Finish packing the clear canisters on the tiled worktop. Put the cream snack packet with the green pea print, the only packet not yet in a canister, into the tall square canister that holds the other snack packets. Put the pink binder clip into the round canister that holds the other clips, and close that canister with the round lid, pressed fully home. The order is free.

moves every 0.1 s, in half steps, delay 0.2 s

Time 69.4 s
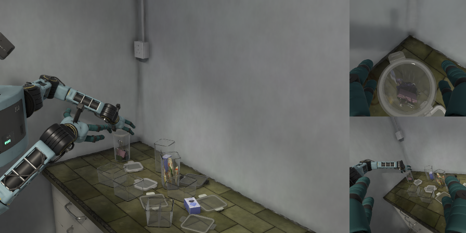C518 R429610568516515597591537479112t519434631i519566631m481566631r481434631e365648485 L433685766518564575598499478099t518557632i519441632m481442632r481558632e352618724

Lt500485501i500524502m500526502r500474502
Lt500478501i500535500m500537500r500463500
hold
Lt500510498i500485497m500503499r500497499
Lm500504499
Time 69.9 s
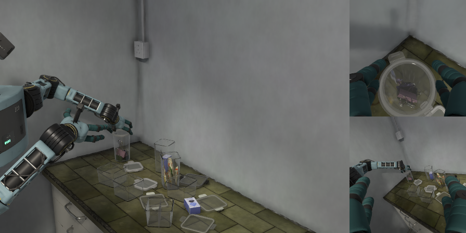C518 R429610568516515597591537479112t519434631i519566631m481566631r481434631e365648485 L433685766518564575598499478061t518541633i519464634m481446632r481553632e352618724

hold
Lm500506499r500495499
Lm500507500r500494500
Li500498500m500508500r500493500
Lm500508501r500492501
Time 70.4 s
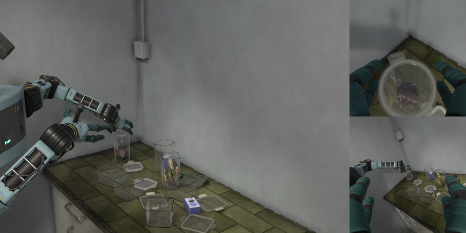C518 R429610568516516597591537479112t519434631i519566631m481566631r481434631e365648485 L433685766518564575598499478083t518550631i519451631m481445630r481555630e352618724

Lm500509501r500491501
hold
Lm500510502r500490502
Lm500511502r500489502
L499496499m500512502r500488502
L499492499r500487502
L499490499m500513502
L497488497m500514502r500486502
L497490497m500515502r500486502
L497492497r500485502
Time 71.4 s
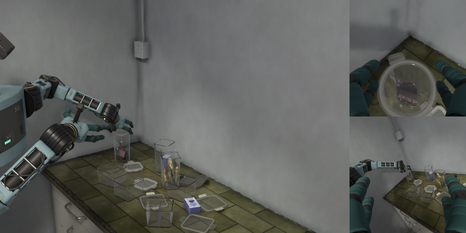C518 R429610568516515597591537479112t519434631i519566631m481566631r481434631e365648485 L433684766518564575598499478086t518551631i519449631m481445630r481554630e352618724

Lm500516502
Lm500516502r500484502
Lm500517502r500483502
Lm500518502r500482502
hold
L499494499m500519502r500481501
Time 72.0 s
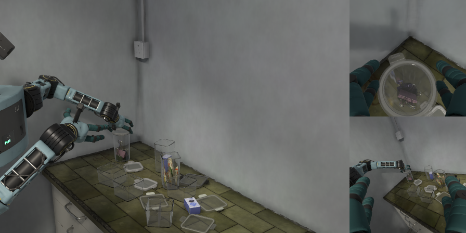C518 R429610568516515597591537479112t519434631i519566631m481566631r481434631e365648485 L433683766518564575598499478086t518551631i519449631m481446631r481554631e352618724

L499486499
L497478497m500520501r500480501
L497470497m500521501r500480501
L497468497r500479501
L496468499m500522501
L496474499r500478501
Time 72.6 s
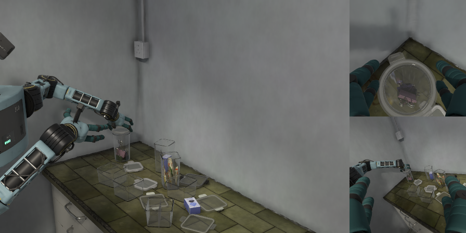C518 R429610568516515597591537479112t519434631i519566631m481566631r481434631e365648485 L433680766518564575598499478086t518551631i519449631m481446631r481554631e351618724

L499482499m500523500
Lr500477500
L499494499m500524500r500476500
hold
Lm500525500r500475500
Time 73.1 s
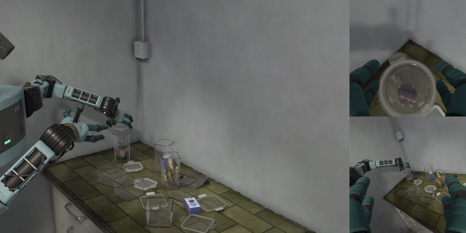C518 R429610568516515597591537479112t519434631i519566631m481566631r481434631e365648485 L433677766518564575598499478086t518551631i519449631m481446631r481554631e349618724

hold
L497502497m500526500r500474500
L497512500
L497522500m500527500r500473500
L497528500r500472500
L496528499m500528500
L496524499r500471500
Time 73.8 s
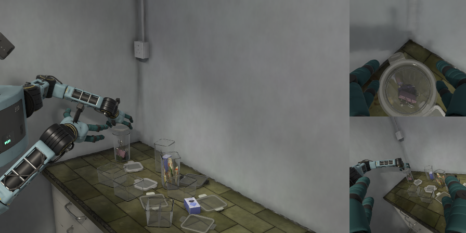C518 R429610568516515597591537479112t519434631i519566631m481566631r481434631e365648485 L433678766518564575598499478086t518551631i519449631m481446631r481554631e350618724

L497520497m500529500
L499518499r500470499
L499516499m500530500
L499514499r500469499
L496512499m500531499
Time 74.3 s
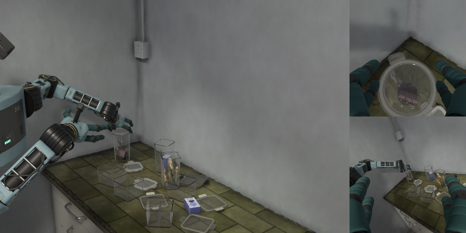C518 R429610568516515597591537479112t519434631i519566631m481566631r481434631e365648485 L433683766518564575598499478086t518551631i519449631m481446631r481554631e352617724

L497512500r500468499
Lm500532499r500467499
hold
Lm500532499r500466499
Lm500533499
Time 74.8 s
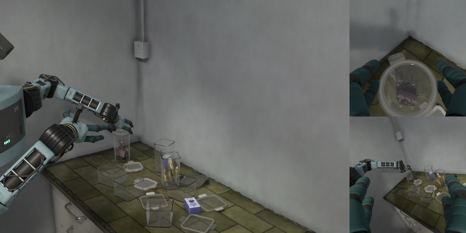C518 R428610567516515598591537479112t519434631i519566631m481566631r481434631e365648485 L433684766518564575598497478086t518551631i519449631m481447631r481554630e353617724

Lr500465499
Lm500534499r500464499
hold
L496504502m500535499r500463499
L496498502
L497494500r500462498
L499488499m500536498r500462498
L496486496m500537498r500461498
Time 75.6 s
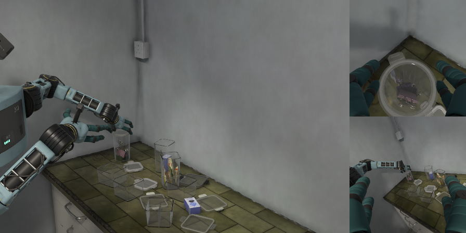C518 R429610568516515597591537479112t519434631i519566631m481566631r481434631e365648485 L433685766518564575598498478086t518551631i519449631m481446631r481554631e353617724

L497490495
Lm500538498
L498502496r500460497
L497508497m500539498
L497510497r500459497
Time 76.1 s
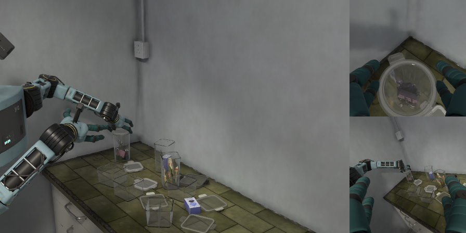C518 R428610568516515597591537479112t519434631i519566631m481566631r481434631e365648485 L433683766518564575598498478086t518551631i519449631m481446631r481553631e352617724

L497510497m500540497
L497510497
L499508499r500458496
Lm500541497
hold
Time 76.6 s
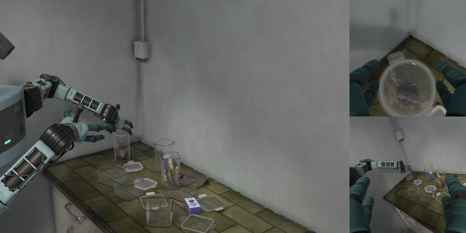C518 R429610568516515597591537479112t519434631i519566631m481566631r481434631e365648485 L433685766518564575598499478086t518551631i519449631m481446631r481553631e353617724

Lm500542496r500457496
hold
Lm500543496
Lr500456495
Lm500544496
hold
L497506500r500455495
L497508500m500545495
L497510500
hold
L499510501
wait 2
L497504500
L499496499
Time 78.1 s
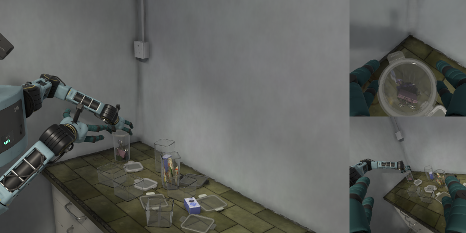C518 R428610567516515598591537479112t519434631i519566631m481566631r481434631e365648485 L433686766518564575598499478086t518551631i519449631m481447631r481553631e354617724

L499492499
L499490499
L499490499
L497488497
hold
hold
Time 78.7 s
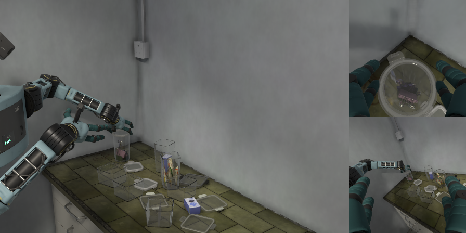C518 R429610568516516597591537479112t519434631i519566631m481566631r481434631e365648485 L433685766518564575598499478086t518551631i519449631m481446631r481553631e353617724

hold
hold
hold
L499500499
L497504497
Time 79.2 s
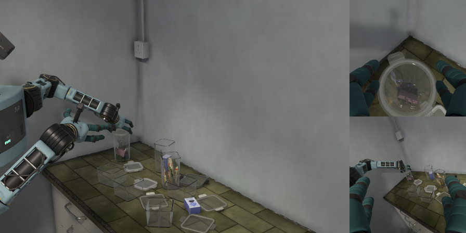C518 R429610568516516597591537479112t519434631i519566631m481566631r481434631e365648485 L433684766518564575598499478086t518551631i519449631m481446631r481553631e352617724

L497506497
L497506497
hold
Lt500506500i500495500m500541499r500460499
L497500500t500515500i500485500m500531506r500470506
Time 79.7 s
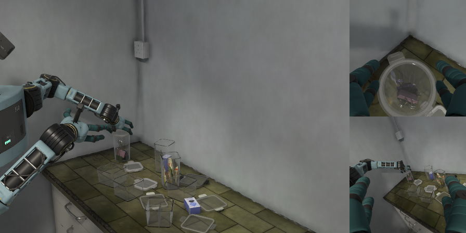C518 R429610568516515597591537479112t519434631i519566631m481566631r481434631e365648485 L433685766518564575598499478086t518551631i519449631m481447631r481553631e353617724

Lm500527507r500473507
Lm500524507r500476507
Lm500521505r500478505
Lm500519504r500480504
Lm500517503r500483503
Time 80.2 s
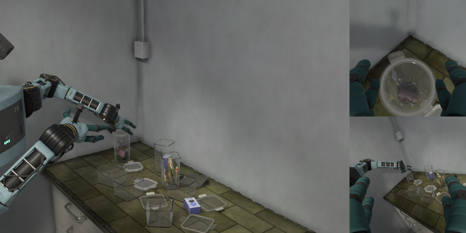C518 R428610567516515598591537479112t519434631i519566631m481566631r481434631e365648485 L433685765518564575598499478112t518566631i519434631m481446635r481554636e353617724

Lm500515502r500485502
Lm500513502r500487502
Lm500511501r500489501
Lm500509501r500492501
Lm500507501r500494501
Lm500505500r500496500
Lm500503500r500498500
Lm500501500r500499499
Lm500498499r500501499
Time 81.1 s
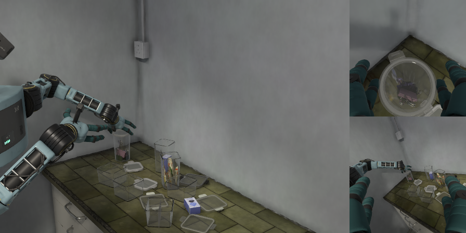C518 R428610568516515598591537479112t519434631i519566631m481566631r481434631e365648485 L433685765518564575598498478112t518566631i519434631m481444635r481556635e353617724

Lm500496499r500503499
Lm500495499r500504499
Lm500493498r500506498
Lm500493498r500507498
hold
